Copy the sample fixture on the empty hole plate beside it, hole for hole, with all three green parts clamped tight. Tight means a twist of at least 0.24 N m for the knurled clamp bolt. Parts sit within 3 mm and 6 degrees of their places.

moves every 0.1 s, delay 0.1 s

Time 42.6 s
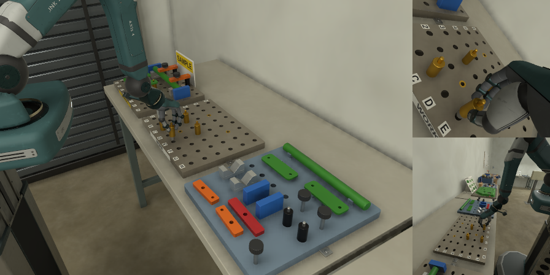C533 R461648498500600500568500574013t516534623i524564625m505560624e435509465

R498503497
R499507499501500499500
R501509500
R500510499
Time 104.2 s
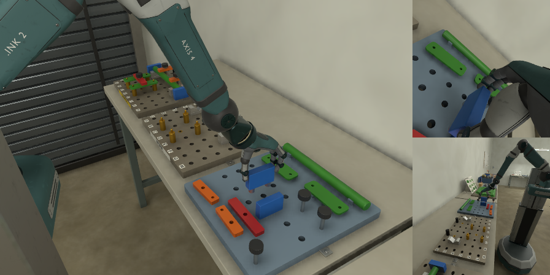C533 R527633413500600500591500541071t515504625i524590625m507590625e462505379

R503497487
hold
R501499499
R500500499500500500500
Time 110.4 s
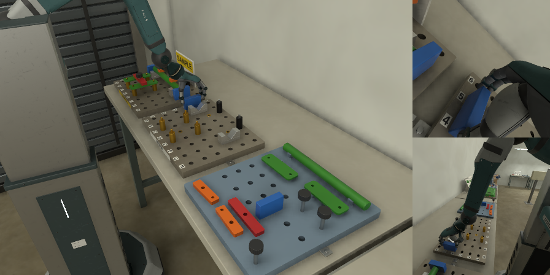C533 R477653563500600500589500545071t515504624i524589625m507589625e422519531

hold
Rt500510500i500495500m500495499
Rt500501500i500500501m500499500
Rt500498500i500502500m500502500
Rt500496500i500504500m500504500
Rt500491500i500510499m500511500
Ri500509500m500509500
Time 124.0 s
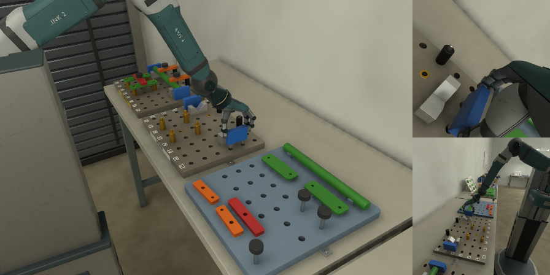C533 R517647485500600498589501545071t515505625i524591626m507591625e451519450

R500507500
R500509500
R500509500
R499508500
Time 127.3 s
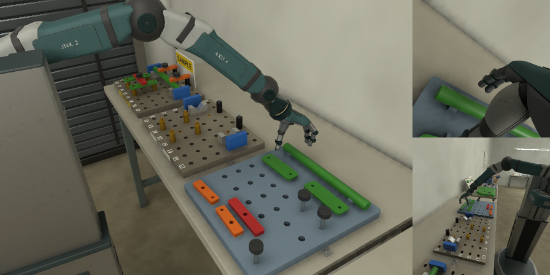C533 R561648462499600500597501523088t515495625i524598626m507598625e464542436

hold
hold
hold
B494500503
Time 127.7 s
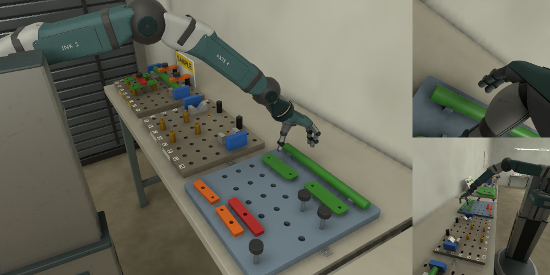C533 R561648462500600500597500522088t515495625i524598626m507598625e465543436

B483500509
B469500516
B458499522
R501500500 B448499527
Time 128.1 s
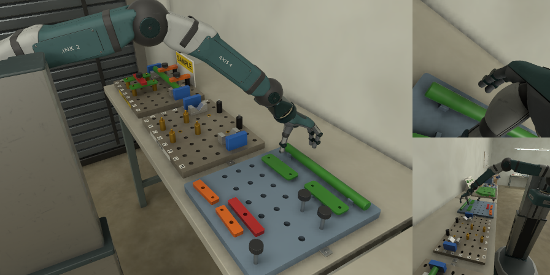C533 R563648459500600500597500525088t515495625i524598626m507598625e467543431

B441498530
B436498533
B433498534
B433498533
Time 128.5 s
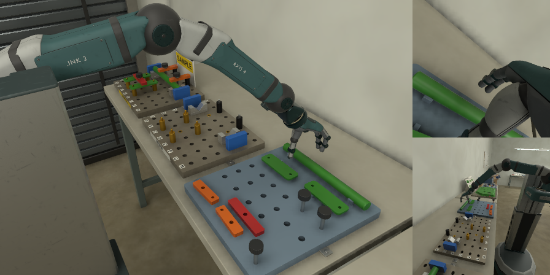C533 R568648452500600500594500534088t515495625i524598626m507598625e474543417

B436498533
R499500501 B441498530
B449499525
B460499520
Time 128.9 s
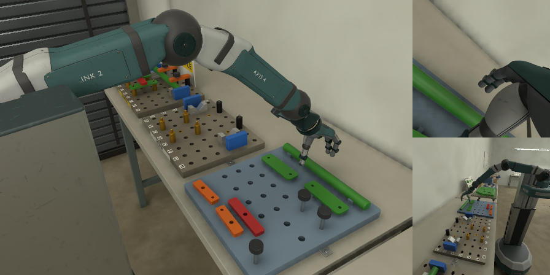C533 R574648445500600500590500543088t515495625i524598626m507598625e484543400

B471499515
R499500501 B483500509
hold
hold
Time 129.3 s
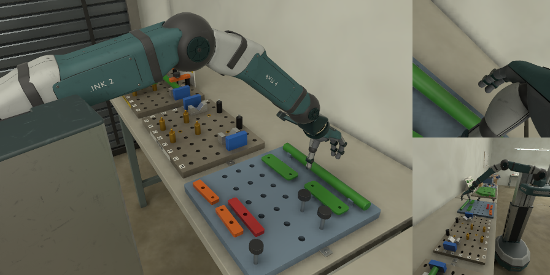C533 R576648441500600500589500546088t515495625i524598626m507598625e489543393

hold
hold
hold
hold
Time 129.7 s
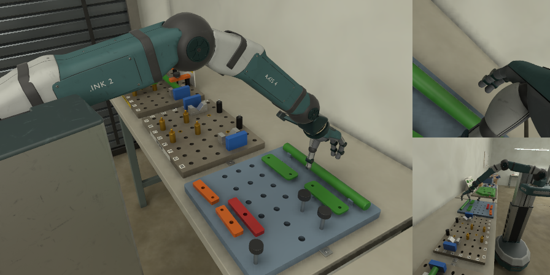C533 R576648442500600500589500546088t515495625i524598626m507598625e489543393

hold
R500503500t500510500i500490500m500489500
R501506500t500511500i500489500m500488500
R501508500t500510500i500489500m500488500
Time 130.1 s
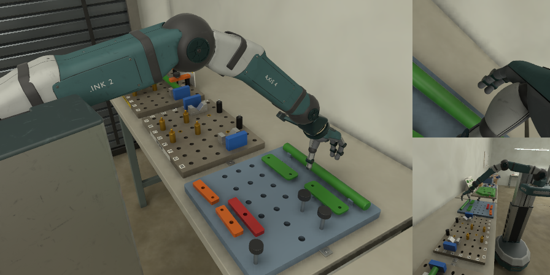C533 R576649442500600500589500546076t515501625i524592626m506592625e489544393

R500509500t500510500i500489500m500488500
R500510500t500510500i500489500m500489500
R500511500t500509500i500495500m500495500
R500510500t500502500i500496500m500496500
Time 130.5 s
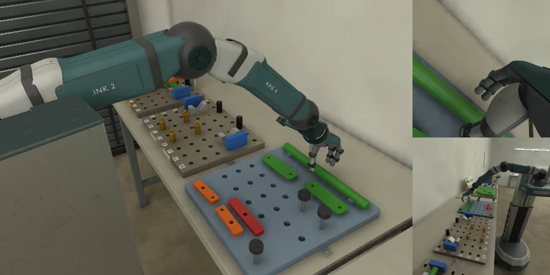C533 R576653442500600500589500546048t515515625i524578626m506577625e490548393

R500509500t500503500m500498500
R500507500t500500499
R500506500t500508499i500496499m500496499
R500506500t500502500i500499500m500500499
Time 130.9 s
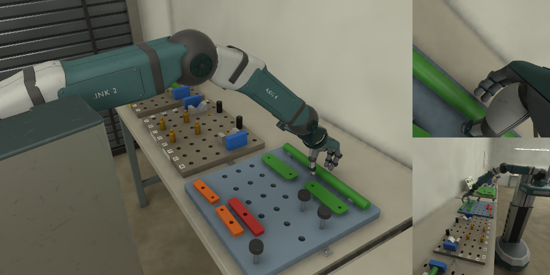C533 R576657442500600500589500546044t515517624i524575626m506575625e490550393

R500505500i500501500m500501500
R500505500
R500504500i500501500
hold
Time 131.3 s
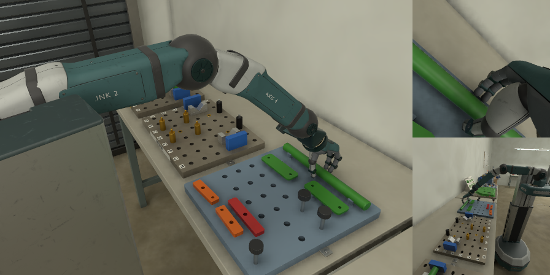C533 R576659442500600500589500546042t515519625i524575625m506575625e490552393

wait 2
Rt500505500i500495500m500495500
hold
R500500499t500505500i500495500m500495500
Rt500505500i500495500m500495500
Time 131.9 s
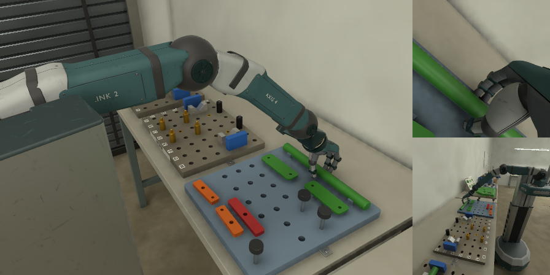C533 R576659442500600500589500546035t515522625i524572625m506572625e490553393

Rt500505500i500495500m500495500
Rt500505500i500495500m500495500
R499501500t500505500i500500499m500501500
Rt500504499i499497499m500498499
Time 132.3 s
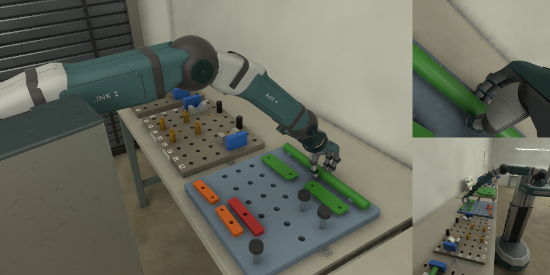C533 R577659442500600500589500546026t515527625i524567626m506567626e490553393

Rt501511497i499494499m500494498
Rt501516495i499490498m499490497
R500499500t501517494i499489497m499490496
R499497500t501518494i499489497m499490496
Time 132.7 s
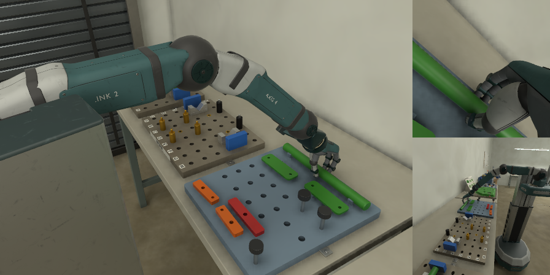C533 R576659442500600500589500546023t515529624i524567626m506567625e490553393

R500492500
R500484500t502517495
R500473500
R500464500
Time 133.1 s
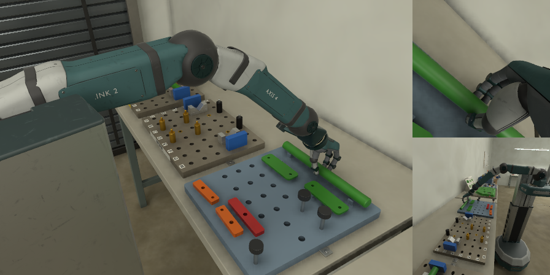C533 R576654442500600500589500546023t515529624i524566625m506567625e490548393

R500460500
R500463500
R499473500
R500487500
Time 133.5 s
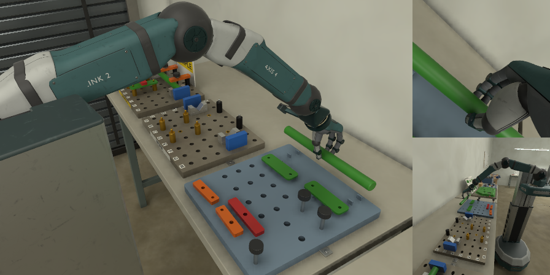C533 R576641442500600500589500546023t515529624i524566625m506566625e488539392

R500496500
hold
hold
hold
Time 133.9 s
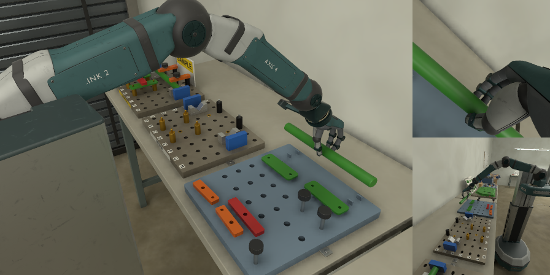C533 R576639442500600500589500546023t515529624i524566625m506566625e488537392

hold
B505500499
B513500496
B523500493
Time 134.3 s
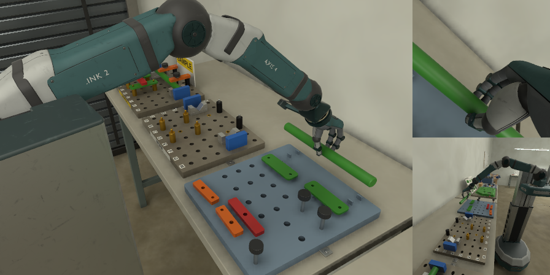C533 R576640442500600500589500546023t515529624i524566625m506566625e487537392

B532500490
B541499488
B548499486
B555499485
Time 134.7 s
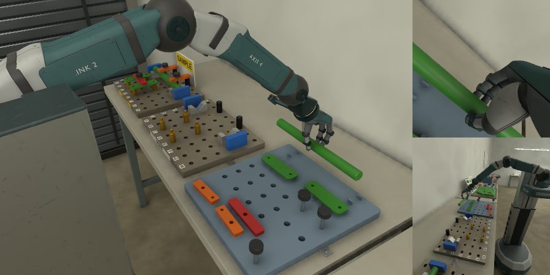C533 R570639450500600500590500543023t515529624i524566625m506566625e481537401

B561499485
B567499483
B570499483
B571499482
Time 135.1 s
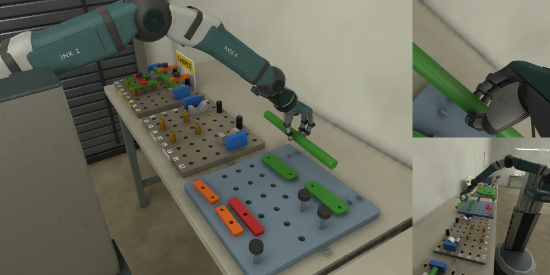C533 R559639465500600500592500539023t515529624i524566625m506566625e469537419

B572499481
B572499482
B570499482
B566499483
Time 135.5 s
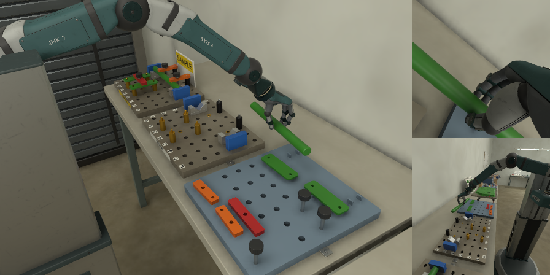C533 R548639482500600500594500534023t515529624i524566625m506566625e456537441

B561499484
B556499486
B550499488
B542499490
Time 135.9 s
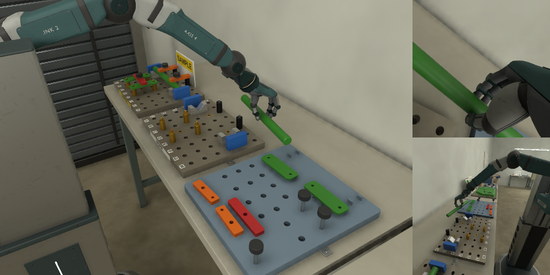C533 R540639496500600500595500530023t515529624i524566625m506566625e445537460

B533499493
B524500495
B514500498
hold
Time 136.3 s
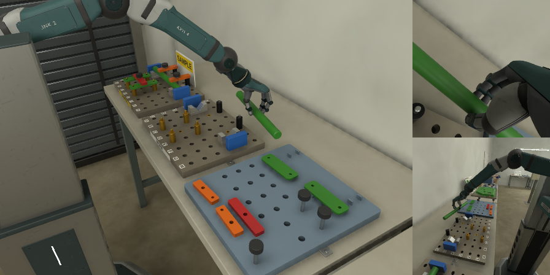C533 R536639504500600500596500528023t515529624i524566625m506566625e439537472

hold
hold
hold
hold
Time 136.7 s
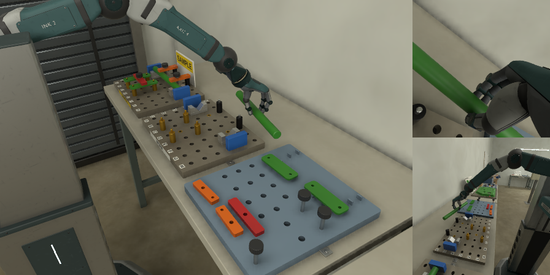C533 R536639504500600500596500528023t515529624i524566625m506566625e439537473

hold
hold
R487497506500499500500
R474496514500497500500
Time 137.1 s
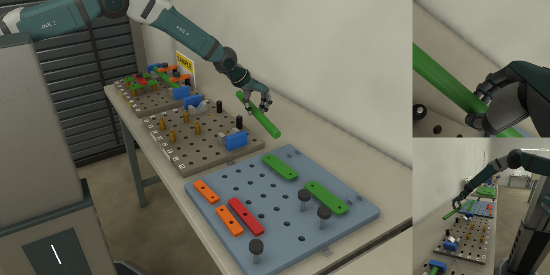C533 R535640504500600500596500528023t515529624i524566625m506566625e439537473

R461495521500495499500
R454495524500494499500
R451495526500493500500
R451495526500493500500
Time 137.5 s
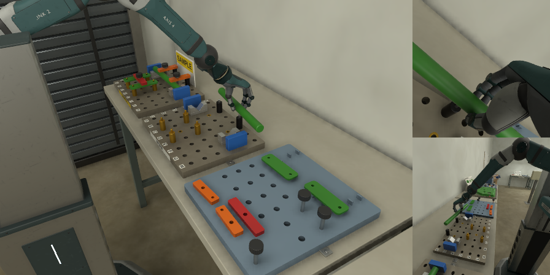C533 R519638513501600500594499535023t515529624i524566625m506566625e434526476

R455496524500493500500
R461499522500494501500
R471506517500496501500
R479513512500497501500
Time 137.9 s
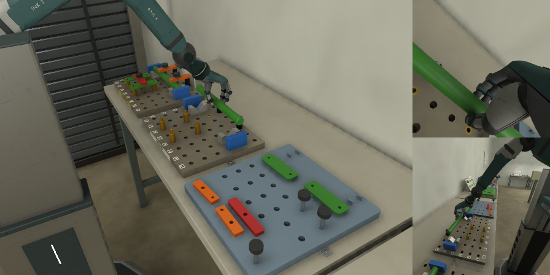C533 R501638522501600500590499544023t515529624i524566625m506566625e427517481

R488516507500498500500
R495516503
R498509501
R499502501
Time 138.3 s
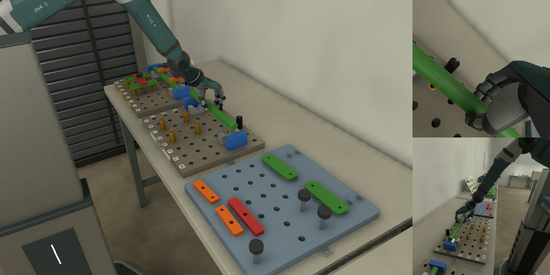C533 R497645524501600500589499546023t515529624i524566625m506566625e427520484

hold
hold
R500500500
R500501500t500518495i498489497m500491497
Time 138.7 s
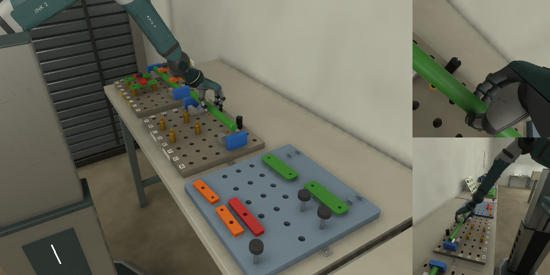C533 R497645524501600500589499546023t515529624i524566625m506566625e427520485

R500504500
R500506500
R500507500
R500507500
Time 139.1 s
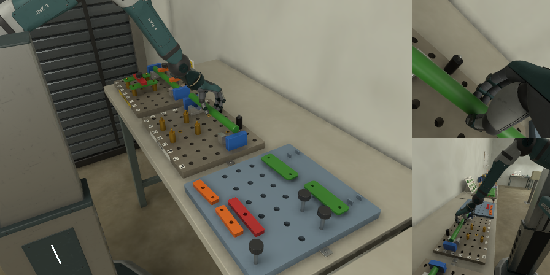C533 R497647524501600500589499546023t514528624i524565625m506566625e428522485

R499507499
R499507499t503519494
R500507500
R500508500
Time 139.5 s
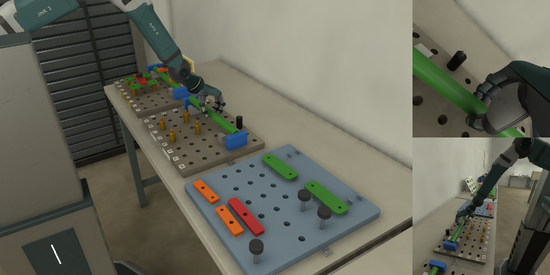C533 R497651524501600500589499546023t514528624i524565625m506566625e429525485

R500508500
R500507500
hold
hold
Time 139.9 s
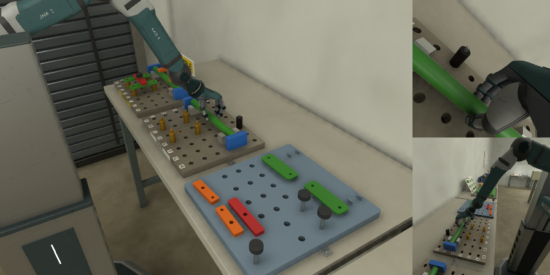C533 R497655524501600500589499546023t515528624i524565625m506566625e430528486

hold
R499501500t501514496i499492498m500494498
Rt500505499i500497499m500498499
R499500500t500499500i500501500m500501500
Rt500497500i500503500m500503500
Rt500495500i500505500m500505500
Rt500492500i500508500m500508500
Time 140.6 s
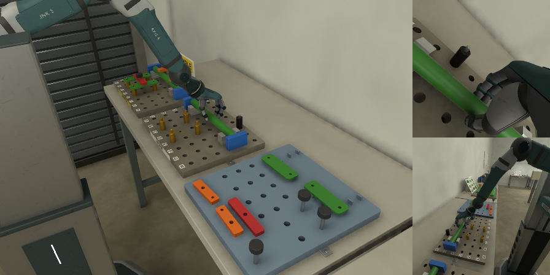C533 R497655524501600501589499546027t515526625i524568626m506568625e431528486

Rt500494500i500505500m500505500
Rt500497500m500502500
R500498500
R500489500
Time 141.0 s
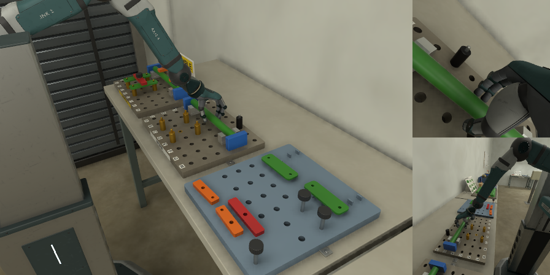C533 R497655524501600500589499546040t515519624i524574626m506575625e431528486

R500480500
R500474500
R500475500
R500483500
